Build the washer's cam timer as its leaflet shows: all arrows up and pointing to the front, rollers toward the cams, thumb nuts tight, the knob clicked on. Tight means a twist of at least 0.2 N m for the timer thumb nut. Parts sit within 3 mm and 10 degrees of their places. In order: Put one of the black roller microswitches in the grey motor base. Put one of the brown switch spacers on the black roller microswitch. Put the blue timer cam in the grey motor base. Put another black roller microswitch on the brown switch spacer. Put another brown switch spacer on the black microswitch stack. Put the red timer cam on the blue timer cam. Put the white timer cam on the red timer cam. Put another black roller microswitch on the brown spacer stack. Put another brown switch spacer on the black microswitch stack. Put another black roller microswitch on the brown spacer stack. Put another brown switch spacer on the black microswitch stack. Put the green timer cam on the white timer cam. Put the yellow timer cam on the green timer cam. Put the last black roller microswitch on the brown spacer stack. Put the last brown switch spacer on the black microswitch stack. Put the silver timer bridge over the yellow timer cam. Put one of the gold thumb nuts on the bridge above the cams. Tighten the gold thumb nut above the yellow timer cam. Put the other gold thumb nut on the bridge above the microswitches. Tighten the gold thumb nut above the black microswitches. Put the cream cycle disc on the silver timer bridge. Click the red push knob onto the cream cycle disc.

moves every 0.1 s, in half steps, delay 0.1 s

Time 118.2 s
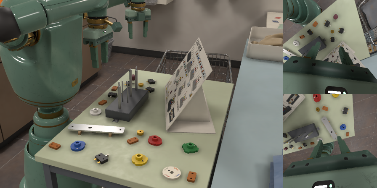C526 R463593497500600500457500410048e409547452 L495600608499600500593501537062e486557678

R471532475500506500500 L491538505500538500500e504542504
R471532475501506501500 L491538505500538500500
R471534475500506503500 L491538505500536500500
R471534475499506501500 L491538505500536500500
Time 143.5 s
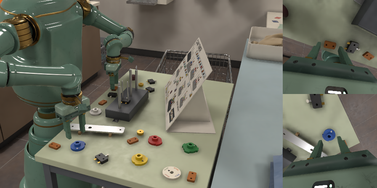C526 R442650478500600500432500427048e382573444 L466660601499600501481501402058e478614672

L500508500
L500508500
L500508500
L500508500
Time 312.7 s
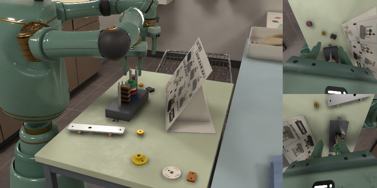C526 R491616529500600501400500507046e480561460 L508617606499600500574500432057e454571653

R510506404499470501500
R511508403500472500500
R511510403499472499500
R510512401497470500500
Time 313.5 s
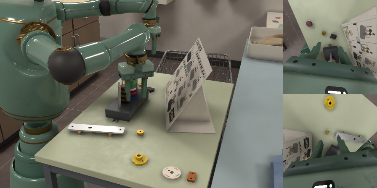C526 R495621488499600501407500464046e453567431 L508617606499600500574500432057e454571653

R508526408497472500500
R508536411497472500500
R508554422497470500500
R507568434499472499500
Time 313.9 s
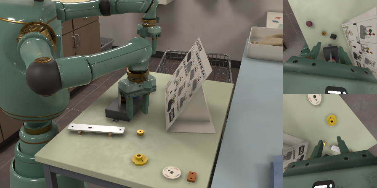C526 R497627468500600501417500445046e441572425 L508617606499600500574500432057e454571653

R505576455500476500500
R503576473500480500500
R502572487499488499500
R502562496499494499500
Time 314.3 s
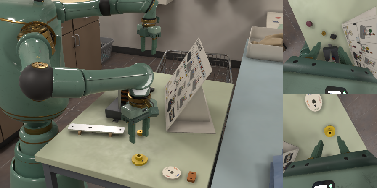C526 R498644460499600501427500431046e437574423 L508617606499600500574500432057e454571653

R500548500
R499536501
R499526501
R500516500
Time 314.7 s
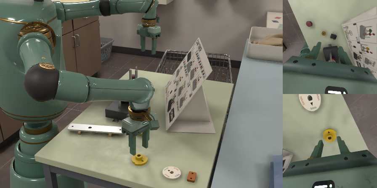C526 R498654460499600500428500430046e439575424 L508617606499600500574500432057e454571653

R500508500
hold
hold
hold
R500500500
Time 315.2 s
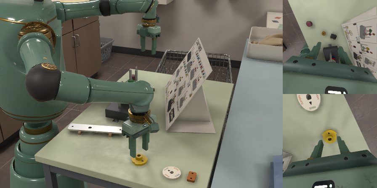C526 R498656460500600500428500430046e440576424 L508617606499600500574500432057e454571653

R500504503
R498508504
R497508503
R497508500
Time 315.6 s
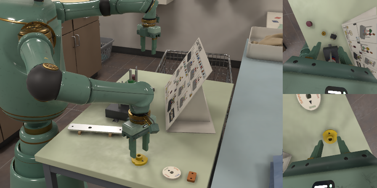C526 R498657460500600500428500430046e440576425 L508617606499600500574500432057e454571653

R499508499
R500508500
R501508501
R500508500
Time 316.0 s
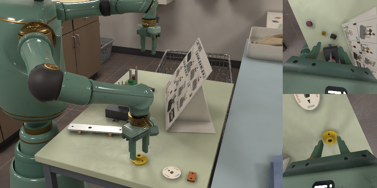C526 R498659460500600500428500430046e441576425 L508617606499600500574500432057e454571653

R500508500
R500506500
R499506501
R499504501
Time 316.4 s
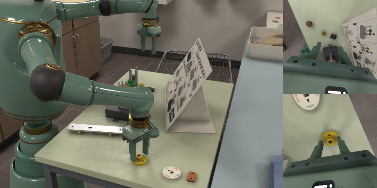C526 R498661460500600500428500430046e442576425 L508617606499600500574500432057e454571653

hold
R500500500
hold
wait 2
R497500500500500500466
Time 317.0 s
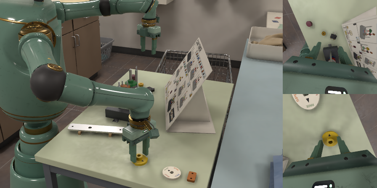C526 R498661460500600500428500430046e442576425 L508617606499600500574500432057e454571653

hold
R500498500
hold
hold
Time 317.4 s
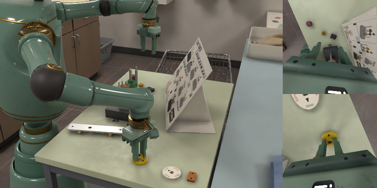C526 R498661460500600500428500430023e442576425 L508617606499600500574500432057e454571653

hold
R500496500
R500492500
R499488499500504500500
R499482499500506500500
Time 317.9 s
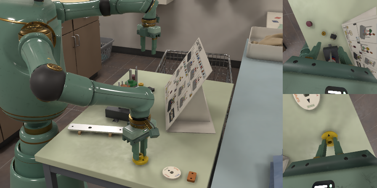C526 R498660460500600500428500430023e442576425 L508617606499600500574500432057e454571653

R500476500500512500500
R499470501500518500500
R499464501500524500500
R500458503500528500500
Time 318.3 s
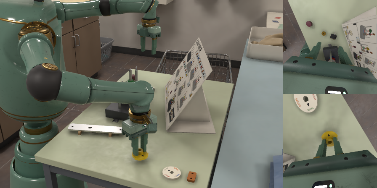C526 R498655460500600501421500439023e440576424 L508617606499600500574500432057e454571653

R500452503500534500500
R498446507500536500500
R497442514499538501500
R496440522499538501500
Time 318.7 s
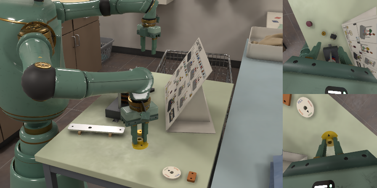C526 R498644461500600500408500461023e438575424 L508617606499600500574500432057e454571653

R494442535500538500500
R493444542500538500500
R492450548500538500500
R494456552501538501500
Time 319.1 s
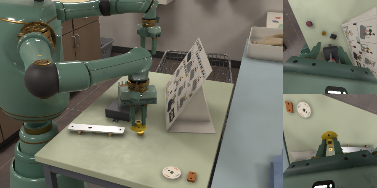C526 R497632469500600500401500489023e439573424 L508617606499600500574500432057e454571653

R495462559501538501500e536480516 Le501500499
R493468563500538500500e539476519
R492470565500538500500
R492476565501538501500
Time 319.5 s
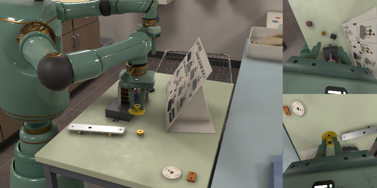C526 R496624482500600500402500518023e447569427 L508617606499600500574500432057e454571653

R491476568500538500500
R491476568500538500500
R491478568501538499500
R493480569501540499500
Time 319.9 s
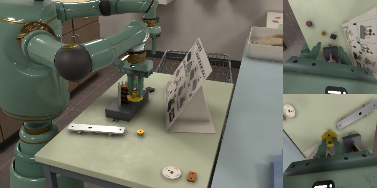C526 R494619496500600500411500545023e457566433 L508617606499600500574500432057e454571653

R494480571500540500500
R496480569501538501500e546480544
R493480569503538500500
R491482568501540499500
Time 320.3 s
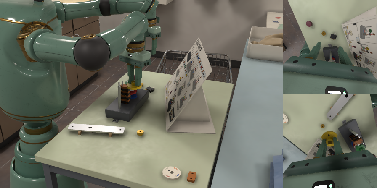C526 R493615512500600500428500569023e467562443 L508617606499600500574500432057e454571653

R491486568500538500500
R490488569500538500500
R491488570500538500500
R491490570501540499500
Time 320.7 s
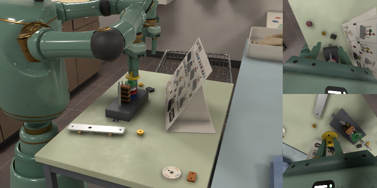C526 R492612526500600499451500587023e476560454 L508617606499600500574500432057e454571653

R491494570501540499500
R491496568500538500500
R494498568501538501500
R496502566501538499500
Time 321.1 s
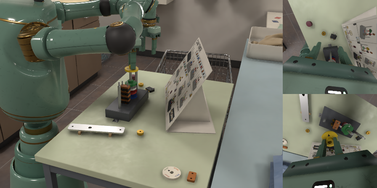C526 R490611542500600499478501598023e484560468 L508617606499600500574500432057e454571653

R495504562501538499500
R493504555501538499500
R492506548501536499500
R493508542500534500500
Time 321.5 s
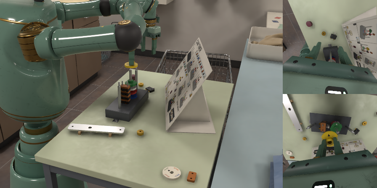C526 R489612555500600500507500600023e488562481 L508617606499600500574500432057e454571653

R493510534500528500500
R495512527501522499500
R498516515501516499500
R498516507500512500500
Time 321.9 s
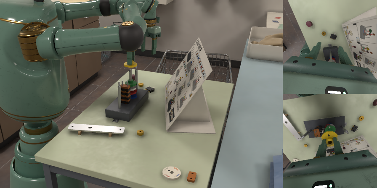C526 R488614562500600500527500596023e490564489 L508617606499600500574500432057e454571653

R497514500
R497508500
R499502499
R499500499
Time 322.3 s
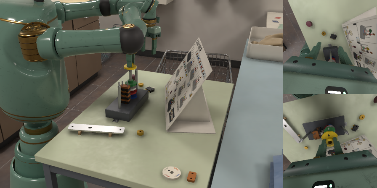C526 R488617562500600500531500595023e490567490 L508617606499600500574500432057e454571653

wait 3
R499500499500502500500
R497500497
R497502497
R499502499
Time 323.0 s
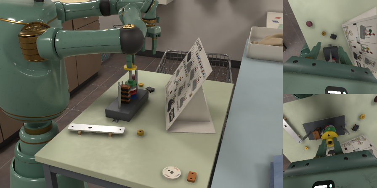C526 R488617562500600500531500595023e490567490 L508617606499600500574500432057e454571653

R499504499
R500506497
R500506497
R500506500
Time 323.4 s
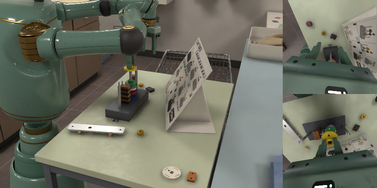C526 R488619561500600500531500595023e490568489 L508617606499600500574500432057e454571653

R500508500
R500510500
R500510497
R500510497
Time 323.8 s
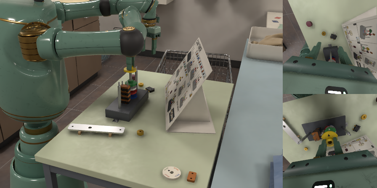C526 R488620561500600500531500595023e490569489 L508617606499600500574500432057e454571653

R500510497
R501510499
R501512499
R500512497
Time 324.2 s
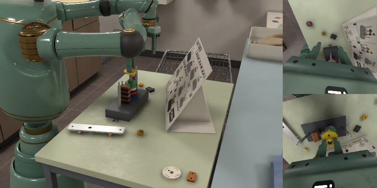C526 R488623561500600500531500595023e490570489 L508617606499600500574500432057e454571653

R500512497
R500510497
R500510497
R500512497
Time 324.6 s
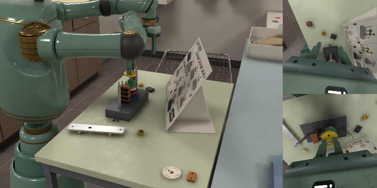C526 R488625561500600500531500595023e490572489 L508617606499600500574500432057e454571653

R500512497
R499512499
R500512500
R500510500
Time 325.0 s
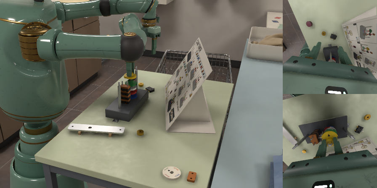C526 R488628561500600500531500595023e490573489 L508617606499600500574500432057e454571653

R500510500
R500510500
R499508499
R499506499
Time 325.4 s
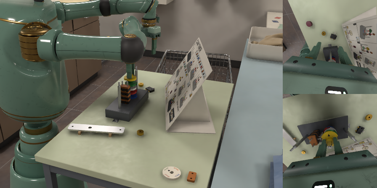C526 R488630562500600500531500595023e490575489 L508617606499600500574500432057e454571653

hold
R499502499
hold
hold
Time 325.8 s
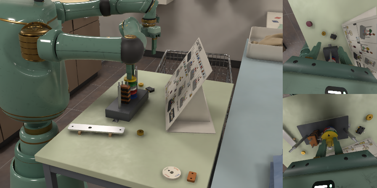C526 R488631561500600500531500595023e490575489 L508617606499600500574500432057e454571653

hold
R500498500500500500515
R500498500500500500513
hold
hold
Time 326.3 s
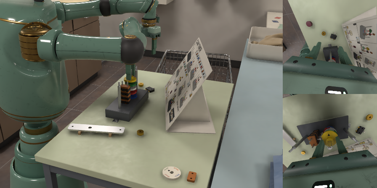C526 R488631561500600500531500595038e490575489 L508617606499600500574500432057e454571653

R500486500
R499460501
R499440501
R499436501
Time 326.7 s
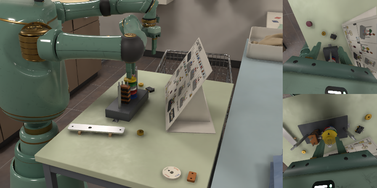C526 R488627561500600500531500595036e490573489 L508617606499600500574500432057e454571653

R499452499
R499476499
hold
hold
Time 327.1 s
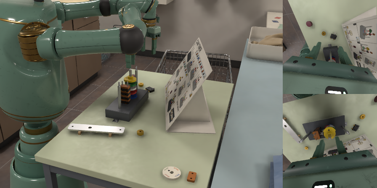C526 R488617562500600500531500595036e490567489 L508617606499600500574500432057e454571653

R500500494500500500522
R500498489
R504498480
R505498473
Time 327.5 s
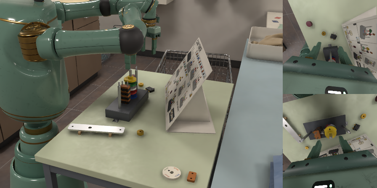C526 R488617560500600500531500595058e490567488 L508617606499600500574500432057e454571653

R507496461
R509494451
R511494441
R514496433
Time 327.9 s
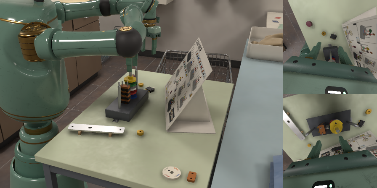C526 R490617551500600500531500595058e488566480 L508617606499600500574500432057e454571653

R520496422
R525496415500502500500
R531498409
R534502409499502501500
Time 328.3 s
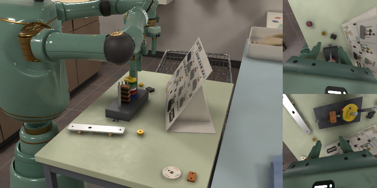C526 R495616533500600501532499595058e483566464 L508617606499600500574500432057e454571653

R536504410497504500500
R536506410499504499500
R536510412
R538512414500502500500
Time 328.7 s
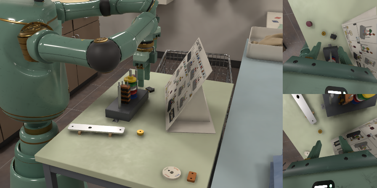C526 R503617514500600500534500594058e474567449 L508617606499600500574500432057e454571653

R540514414
R543518414497504500500
R543518414
R543518414499502499500
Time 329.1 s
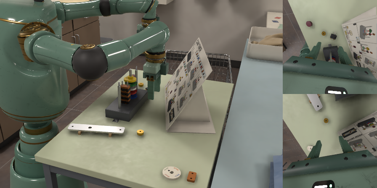C526 R512621495500600500536500593058e466568441 L508617606499600500574500432057e454571653

R543520411
R541522408500504500500
R542520410
R542518413499502499500
